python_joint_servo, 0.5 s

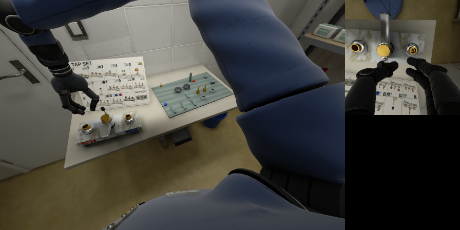R joints 116 -1 -101 100 -70 24 101, 612 259 182, -2 7 -100, -4 100 7, 20, tips 0 -22 177, 15 20 178, -15 20 178. Torso joints 579. Base. Camera 131 -22 590, 62 -18 -77, -28 -96 0
arm.servo_j([2.025, -0.010, -1.761, 1.744, -1.216, 0.413, 1.760])
arm.gripper.move(0.020)
arm.move_thumb(0.000, -0.022, 0.177)
arm.move_index(0.015, 0.020, 0.178)
arm.move_middle(-0.015, 0.020, 0.178)
torso.move(0.579)
base.move(0.000, 0.000, 0.000)

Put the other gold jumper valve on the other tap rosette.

arm.servo_j([2.047, 0.227, -1.813, 1.900, -1.218, 0.408, 1.631])
arm.move_thumb(0.000, -0.022, 0.176)
arm.move_index(0.015, 0.021, 0.178)
